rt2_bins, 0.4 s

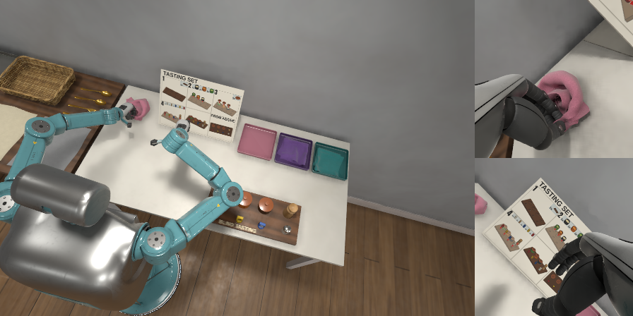R 548 -161 1063, 14 1 -99, 99 8 14, 50, tips 15 14 124, 21 79 125, 4 80 125. L 717 205 835, 17 0 -99, -98 -3 -17, 0, tips 17 -43 120, 20 -57 123, 5 -58 122. Base. Camera -8 -436 2051, 46 2 -89, 23 -97 10

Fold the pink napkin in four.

0 128 128 128 128 128 128 123 128 128 128 128 128 128 128 128 128 130 128 128 128 127 128 255 128 125 127 128 131 127 128 131 128 128 128 128
